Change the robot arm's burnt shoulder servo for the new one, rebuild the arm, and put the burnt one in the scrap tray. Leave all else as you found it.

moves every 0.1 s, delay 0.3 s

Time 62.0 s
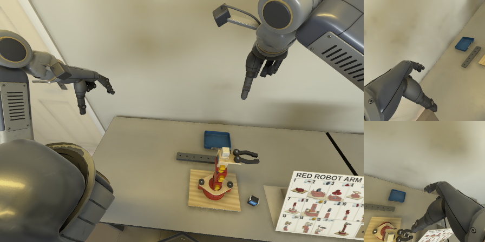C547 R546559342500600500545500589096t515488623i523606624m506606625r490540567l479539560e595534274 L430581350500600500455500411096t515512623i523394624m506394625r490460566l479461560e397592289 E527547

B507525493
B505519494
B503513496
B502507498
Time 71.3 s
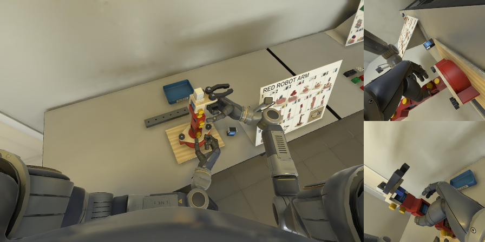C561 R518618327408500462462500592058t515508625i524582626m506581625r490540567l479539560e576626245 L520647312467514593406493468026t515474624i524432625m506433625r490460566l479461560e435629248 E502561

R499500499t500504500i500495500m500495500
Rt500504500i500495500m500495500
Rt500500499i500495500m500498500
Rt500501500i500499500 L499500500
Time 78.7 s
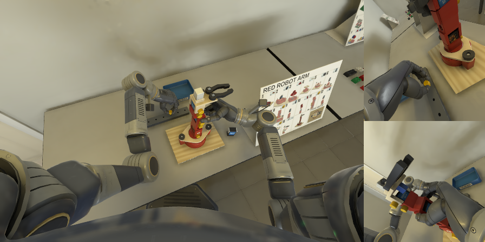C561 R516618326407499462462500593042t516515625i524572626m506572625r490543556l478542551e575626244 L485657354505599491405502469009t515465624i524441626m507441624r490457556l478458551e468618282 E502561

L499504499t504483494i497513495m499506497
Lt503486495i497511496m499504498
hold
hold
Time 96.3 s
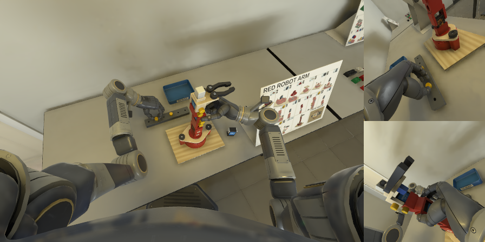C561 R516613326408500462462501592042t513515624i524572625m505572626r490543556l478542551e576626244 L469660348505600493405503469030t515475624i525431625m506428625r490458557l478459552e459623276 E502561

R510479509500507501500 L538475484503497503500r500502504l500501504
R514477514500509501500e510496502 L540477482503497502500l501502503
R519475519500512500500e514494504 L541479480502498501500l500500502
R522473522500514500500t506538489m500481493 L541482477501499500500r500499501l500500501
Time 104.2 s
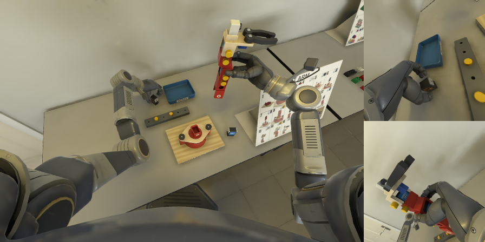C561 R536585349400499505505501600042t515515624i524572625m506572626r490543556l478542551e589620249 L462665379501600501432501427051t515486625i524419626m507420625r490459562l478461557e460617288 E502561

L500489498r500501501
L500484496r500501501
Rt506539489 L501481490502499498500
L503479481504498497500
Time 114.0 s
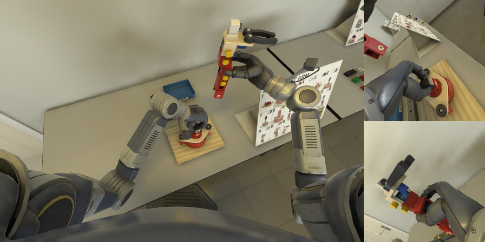C561 R536585350400499505505501600042t515514624i524572625m506572626r490543556l478542551e589620250 L515646325502600499407501462018t515471624i524438625m507438625r490457556l478458551e449628262 E502561

L499500499t502489497i499506498m499505498
Lt501500500i500501500m500501500
Lt500501500i500498500m500498500
Lt500502500i500497500m500497500
Lt500503500i500496500m500496500
Lt500507500i500491500m500492500r500501502l500501501
Lt500513500i500485500m500485500r500501504l501502505
Lt500510500l500501503
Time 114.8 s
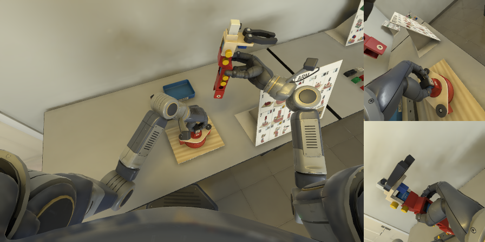C561 R536585350400499505505501600042t515514624i524572625m506572626r490543556l478542551e589620250 L515646325502600499408501462025t515475624i524435626m507434625r490457556l478458551e449628262 E502561

Lr500501506l501502503
Ll501502503
Lr500501505
Lr500500502
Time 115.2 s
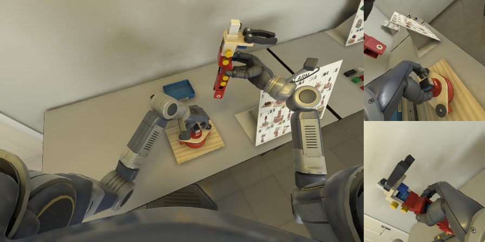C561 R536585350400499505505501600042t515514624i524572625m506572626r490543556l478542551e589620250 L515646325502600499408501462051t515486624i524420626m507420625r490459561l478460555e448628261 E502561

L500498499r500500502l500500501
L500495499l500500501
R498500497501499500500 L499490499
R496502494501498500500 L497486498l500499501
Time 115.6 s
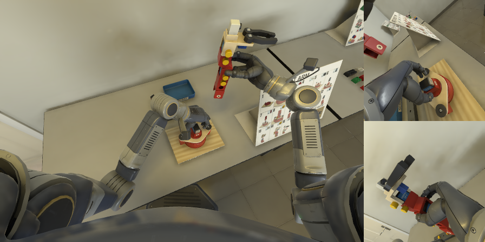C561 R536585350400499505505501600042t515514624i524572625m506572626r490543556l478542551e589620250 L515646325502600499408501462052t515487624i524420626m507419625r490460565l479462558e449628262 E502561

R492507490501496500500e495502495 L493484496
R488512484503493500500e491505493 L487483494500501500500
R484517477504490501500e484508491 L478486491
R480522472504487501500 L470492488501501501500
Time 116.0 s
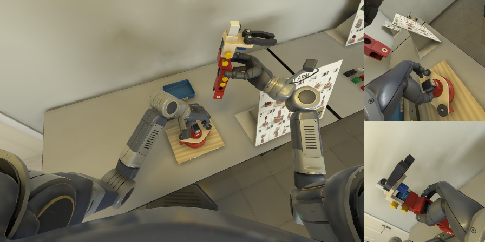C561 R535586348400499503503500600042t515514624i524572625m506572626r490543556l478542551e587621248 L515642324502600500407501462052t515487624i524420626m507419625r490460566l479461559e449628263 E502561

R477524469505486500500 L466497486
R476525469506485500500 L463502485
R478524471505486501500 L464505485
R481522474504487501500 L468506487
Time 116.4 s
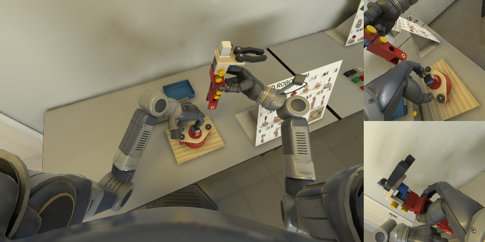C561 R527596335401498484484493599042t515514624i524572625m506572626r490543556l478542551e578625244 L503637320501600501407501463052t515487624i524420626m507419625r490460566l479461559e447629257 E502561

R485519479503490500500e491502496 L476506490
R490515485503493500500 L484504492
R494510491502496500500 L491502495
R498506495 L496501498
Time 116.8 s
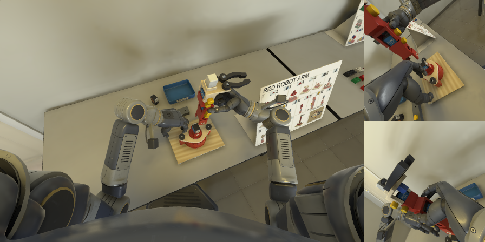C561 R520605325405498467468487594042t515514624i524572625m506572626r490543556l478542551e570627241 L490639315501600501407501463052t515487624i524420626m507419625r490460566l479461559e447629245 E502561

R499502498500499499500
R499500499
hold
hold
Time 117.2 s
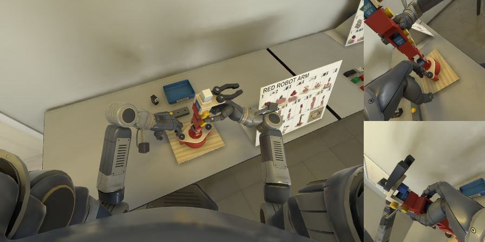C561 R518610322407499463463485592042t515514624i524572625m506572626r490543556l478542551e569628241 L487640313501600501407501463052t515487624i524420626m507419625r490460566l479461559e447629244 E502561

hold
Rt506539489i497480494
hold
hold
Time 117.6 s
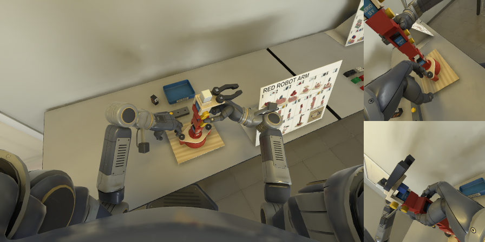C561 R518610322407500463463485592042t515514624i524572625m506572626r490543556l478542551e569628241 L487640313501600500407501463052t515487624i524420626m507419625r490460566l479461559e447629244 E502561

R500500498
R501502498
R500504497
R500504497501500500500
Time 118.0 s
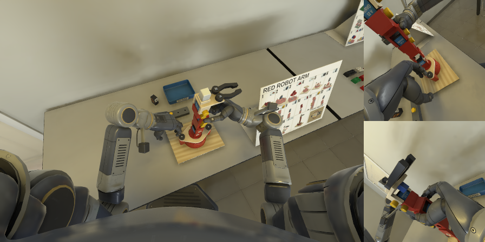C561 R518610322407500463463485592042t517514625i522572625m506571625r490543556l478542551e569628241 L487640313501600500407501463052t515487624i524420626m507419625r490460566l479461559e447629244 E502561

R500503498t503539489
R500502500
R499501502
R498500503
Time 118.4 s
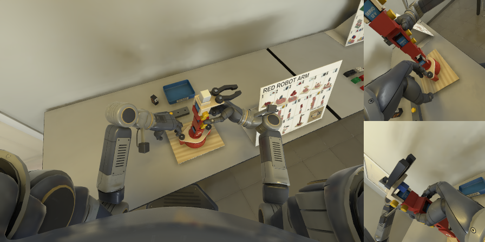C561 R518612321407500463463484592042t517514625i522572625m506571625r490543556l478542551e567628240 L487640313501600501407501463052t515487624i524420626m507419625r490460566l479461559e447629244 E502561

R498499503
R498499504498500499500t502539489i499480494m500482493
R498500504497500499500
R497500504496500499500
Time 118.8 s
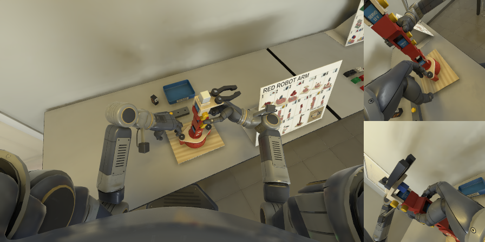C561 R517612323407500462463484591042t516514625i522572625m506571625r490543556l478542551e570628242 L487640313501600500407501463052t515487624i524420626m507419625r490460566l479461559e447629244 E502561

R498500504496500498500
R498500503496500498500
R498501503495500498500
R498503501496500499500
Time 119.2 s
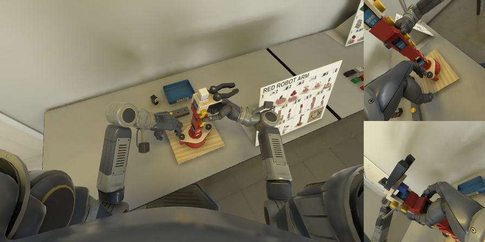C561 R517613325407500462462489592042t516514624i523572625m506571625r490543556l478542551e573627244 L487640313501600501407501463052t515487624i524420626m507419625r490460566l479461559e447629244 E502561

R499504500498501499500
R500504499
R500503498500500500500
R500504498
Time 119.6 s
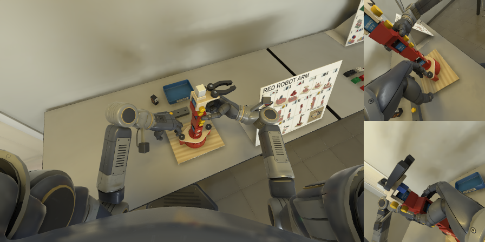C561 R516614326407500462463496593042t515514624i523571625m506571625r490543556l478542551e574626244 L487640313501600500407501463052t515487624i524420626m507419625r490460566l479461559e447629244 E502561

R500504498
R500504498
R499504499
R499504499
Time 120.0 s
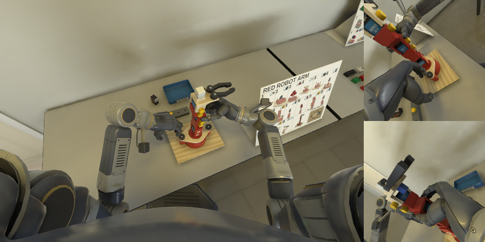C561 R516616326407499463463496593042t515514624i523571625m506571625r490543556l478542551e573627244 L487640313501600500407501463052t515487624i524420626m507419625r490460566l479461559e447629244 E502561

R499503499
hold
R500501499
hold
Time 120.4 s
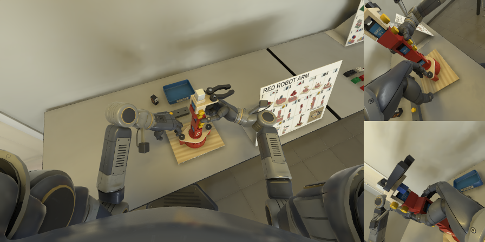C561 R516618326407499462463496593042t515514624i523571625m506571625r490543556l478542551e573627244 L487640313501600500407501463052t515487624i524420626m507419625r490460566l479461559e447629244 E502561

hold
hold
L498502504500500499500
L495504511499500498500
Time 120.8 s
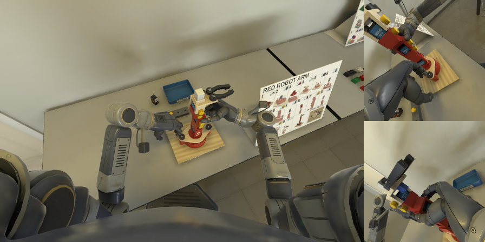C561 R516619326407499462463496593042t516514625i523572625m506571625r490543556l478542551e573627244 L487640313501600501407501463052t515487624i524420626m507419625r490460566l479461559e447629244 E502561

L490508519497500497500
R499501499 L486512526496500496500
L482515533495500495500
R500501499 L480517538496501495500
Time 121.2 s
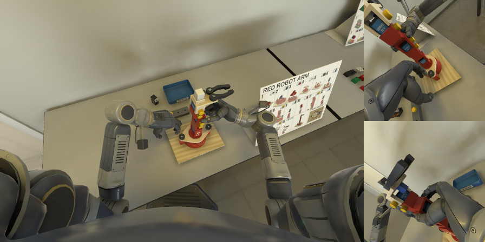C561 R516619326407500462463496593042t516514625i523572625m506571625r490543556l478542551e573627244 L485643318503600498407503463052t515487624i524420626m507419625r490460566l479461559e447630248 E502561

R500501499t501539489e505499501 L479519539497502496500
L478519537497503498500
L479519534498503499500
L480519530500503500500
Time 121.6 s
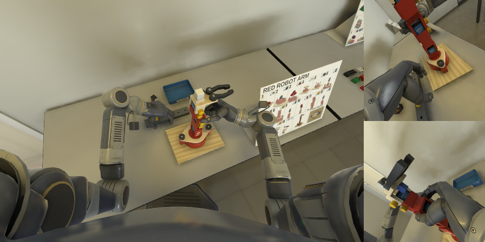C561 R516619326407499463463496593042t517514625i524572625m506571625r490543556l478542551e574627244 L476650334510599491407507465052t515487624i524420626m507419625r490460566l479461559e445628262 E502561

L485518522500503500500
L490515515501502500500
Rt500539489 L494511508501501501500
L498507502
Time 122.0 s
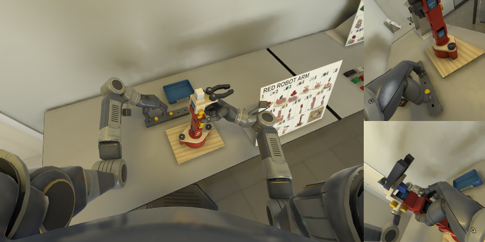C561 R516619326407499463463496593042t517514625i524572625m506571625r490543556l478542551e574627243 L468659347511599488405507469052t515487624i524420626m507419625r490460566l479461559e442625274 E502561

L500503500
hold
hold
hold
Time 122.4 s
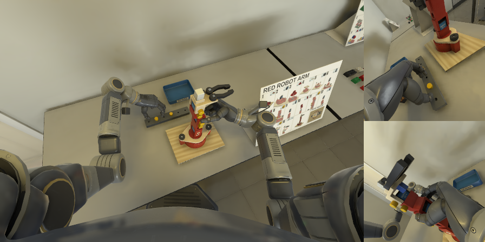C561 R516619326407499463463496593042t517514625i524572625m506571625r490543556l478542551e574627244 L467663350510599488405506470052t515487624i524420626m507419625r490460566l479461559e442624276 E502561

hold
Rt499539489
L501499499
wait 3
L500502499502500500500t500491500i500509500m500508500
L500506499504500500500t500488500i500512500m500512500
L500509498505500501500t500488500i500513500m500512500
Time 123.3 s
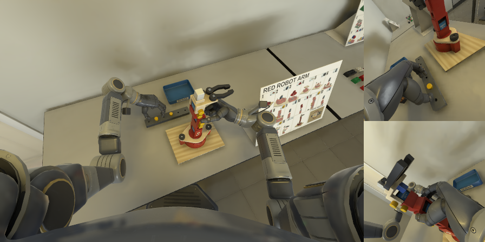C561 R516619326407499463463496593042t516514625i524572625m506571625r490543556l478542551e574627244 L467663350510599489405506470051t515486624i524420626m507420625r490460566l479461559e442624276 E502561

L500510498505500501500t500490500i500513500m500512500
L500509499505500501500t500490500i500511500m500512500
L500508498505500500500t500490500m500505500
Lt500496500m500505500
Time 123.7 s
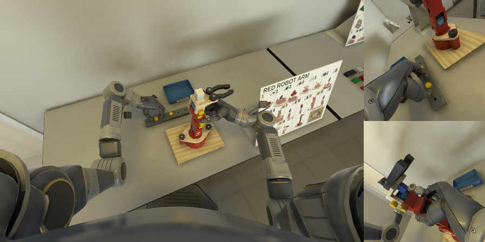C561 R516619326407499463463496593042t516514625i524572625m506571625r490543556l478542551e574627244 L467666350509599495405507471024t515473625i524435626m507434625r490460566l479461559e443625273 E502561

L500502499t500498499i499504499m499502499
R500502499t498539489 Lt500492497i498507497m499506497r500500497l500500499
Lt501486495i498510496m499508496l501500497
L500502499t501484495r500500497
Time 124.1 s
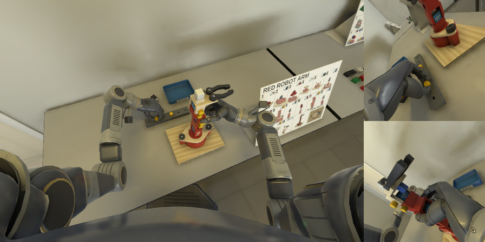C561 R516619326407499463463496593042t516514625i524572625m506571625r490543556l478542551e574627244 L467668350509600500405508471012t515468625i524441626m507440626r490460566l479461559e443626271 E502561

Lt501484494i499509497r500500497l501499497
Li498509497r500500497
Lr500500497l500500498
Lt501485495r500500497l500500498
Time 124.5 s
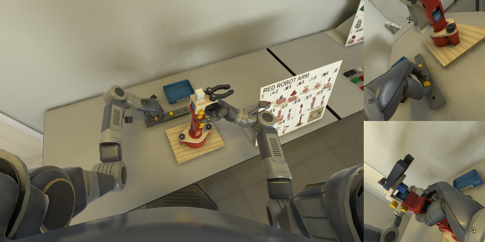C561 R516619326407499463463496593042t516514625i524572625m506571625r490543556l478542551e574627244 L467668350509600500405508471009t515466624i524442625m506442624r490460562l479460555e443626271 E502561

hold
Li498510497r500499497l500499498
L500500499
L500499499
L500497499r499499499l500499499
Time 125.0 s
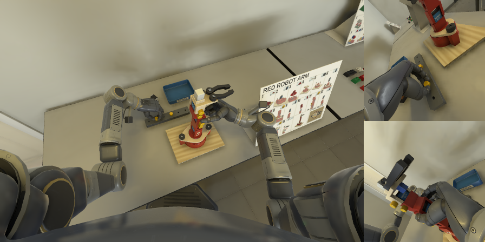C561 R516619326407499463463496593042t516514625i524572625m506571625r490543556l478542551e574627244 L467668350509600500405508471009t515466624i524442625m506442624r490460559l479460553e443626271 E502561

L500493499
L500489499
L502486497501500501500t501485495r500499499
L504483493502500502500
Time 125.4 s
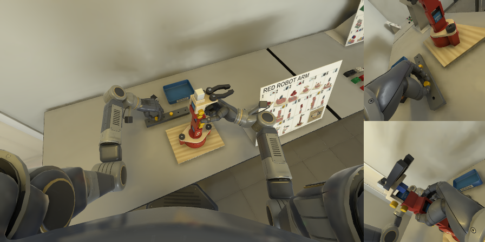C561 R516619326407499463463496593042t516514625i524572625m506571625r490543556l478542551e574627244 L467667350509600499405508471009t515467624i524442626m506442624r490458557l478459551e443626271 E502561

L509481485505500504500
L514480477508499507500
L519481468510499509500
Rt497539489i499481495 L522482463513499510500
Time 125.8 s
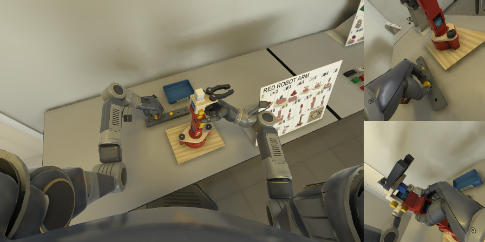C561 R516619326407499463463496593042t516514625i524572625m506571625r490543556l478542551e574626243 L469660347505600504404506471009t515467624i524443626m506442624r490457556l478458551e444627267 E502561

L524483461514500511500
L525484461514500512500
L526485462514500512500
L526486463515500512500
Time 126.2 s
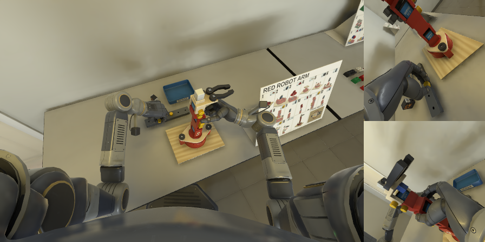C561 R516619326407499462462496593042t516514625i525571625m506571625r490543556l478542551e574627244 L477651332490597522405497470009t515467624i524443626m506442624r490457556l478458551e447630247 E502561

L525488465515501511500
L525489467514502511500
L525491470515502511500
L525494472515502511500
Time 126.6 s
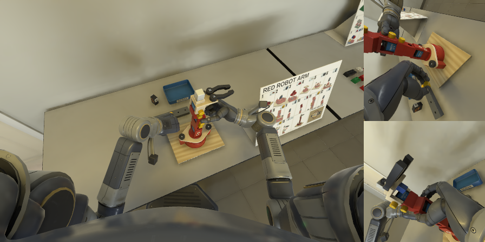C561 R516619326407499462462496593042t516514625i525571625m507571625r490543556l478542551e574627244 L487646319475588540406488469009t515467624i524443626m506442625r490457556l478458551e443627228 E502561

L525496475515502511500
L525499479516503510500e493501504
L525502484517504508500
L525505488517504507500
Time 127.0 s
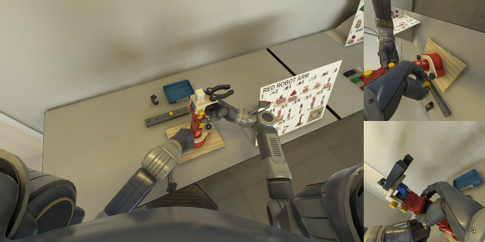C560 R516619326407499462463497593042t516514625i525571625m507571625r490543556l478542551e574626244 L498642306464572559407479468009t515467624i524443626m506442625r490457556l478458551e437625225 E502561

L524509494518504505500
L522514500518504503500
L520518505518504501500
L518520509517505500500
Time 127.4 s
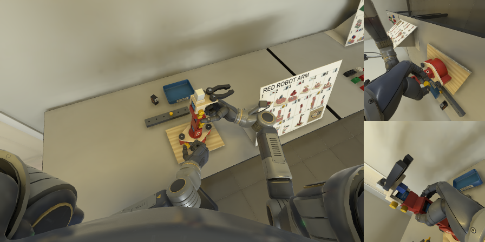C560 R516618326407499462463497593042t516514625i525571625m507571625r490543556l478542551e574626244 L509642301460550577408477467009t515467624i524443626m506442625r490457556l478458551e436626229 E502561

L514519514516505498500i498511496m500506498
L509518516514504497500
L505514515510503497500
L502509512506502498500
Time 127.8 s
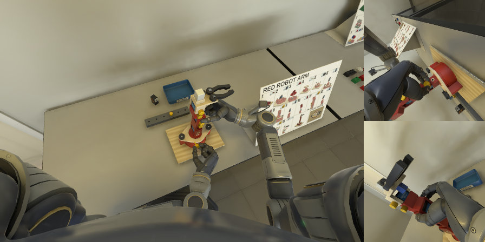C560 R516618326407499462463497593042t516514625i525571625m507571625r490543556l478542551e574626244 L519650305466524591406486468009t514467624i524443626m506442625r490457556l478458551e437627235 E502561

L499504509503501499500
L498501506501501499500
hold
hold
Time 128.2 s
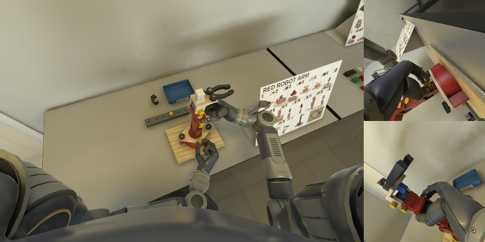C561 R516618326407499462463497593042t516514625i525571625m507571625r490543556l478542551e574626244 L520654311469515594405492470009t514467624i524443626m506442625r490457556l478458551e437628237 E502561

L499500500
hold
Lt503485496
hold
hold
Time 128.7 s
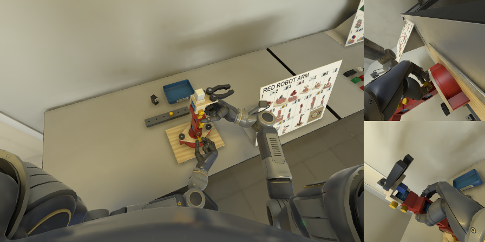C561 R516618326407499462463497593042t516514625i525571625m507571625r490543556l478542551e574626244 L520654312470515594405492470009t514467624i524443626m506442625r490457556l478458551e437628236 E502561

hold
Rt499539489i497481494
hold
hold
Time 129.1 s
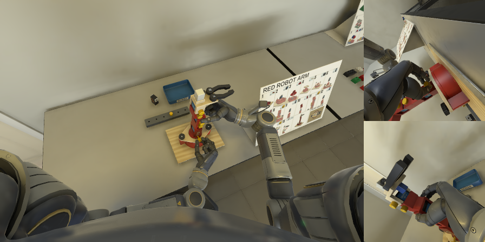C561 R516618326407499462463497593042t516514625i525571625m507571625r490543556l478542551e574626244 L520654312470515594405492470009t515467624i524443626m506442625r490457556l478458551e437628236 E502561

hold
L499499500501500500500
L500499500502500501500
L500499501502500501500
L500499502502501501500
L499499502
L498500502501500500500
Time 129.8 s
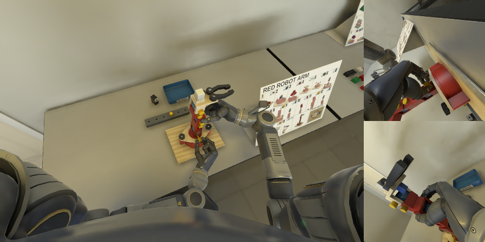C561 R516618326407499462463496593042t516514625i525571625m507571625r490543556l478542551e574626244 L520654312470513594405492470009t515467624i524443626m506442625r490457556l478458551e437628237 E502561

L498500503
L498500503
L498500504
L498500504
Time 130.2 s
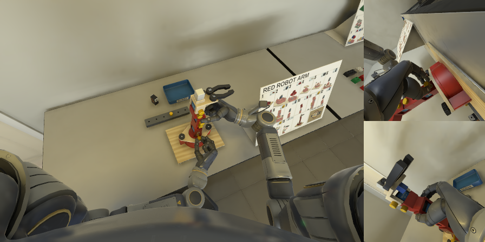C560 R516618326407499462463496593042t516514625i525571625m507571625r490543556l478542551e574626244 L520654314470511595405492471009t515467624i524443626m506442625r490457556l478458551e437628236 E502561

L498499504
L498499503
L498500503
L498500503
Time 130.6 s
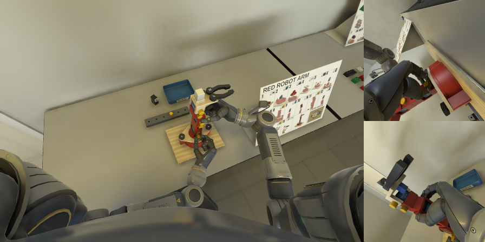C561 R516618326407499462463496593042t516514625i525571625m507571625r490543556l478542551e574626244 L519654315470511595405492471009t515467624i524443626m506442625r490457556l478458551e437628236 E502561

hold
L499499501
Lt503486496m500505498
Lt503485495i497511495
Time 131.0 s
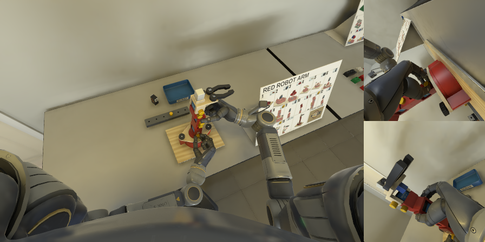C561 R516618326407499463463496593042t516514625i525571625m507571625r490543556l478542551e574626244 L519654316470511595405492471009t515467624i524443626m506442625r490457556l478458551e437628236 E502561

hold
hold
Lt501492498i499506498m500502499
Lt499500500i500501500m500500501
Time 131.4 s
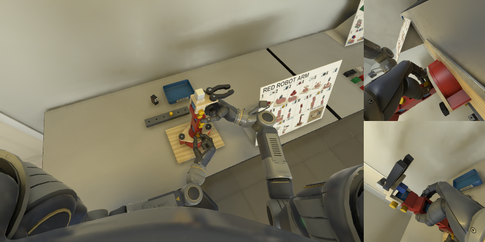C560 R516618326407499462463496593042t516514625i525571625m507571625r490543556l478542551e574626244 L518654316470511595405492471009t516467624i524443625m506443625r490457556l478458551e437628236 E502561

Lt500502500i500499500m500498500
Lt500503500i500498500m500497500
Lt500503500i500497500m500496500
Lt499507500i500490500m500492500r500501502l500501501
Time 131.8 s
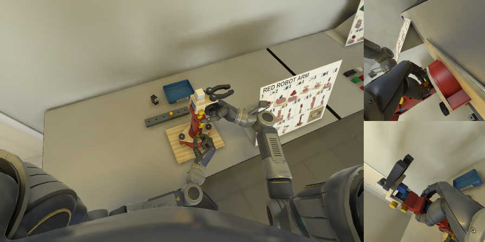C560 R516618326407499462463496593042t516514625i525571625m507571625r490543556l478542551e574626244 L518654316470511595405492471012t516469625i524441626m506442625r490457556l478458551e437628236 E502561

Lt499514500i500483500m500484500r500503503l500501504
Lt500515500i500483500m500483500r500502506l500501503
Lt500510500m500488500r500501504l501501505
Lr500500503
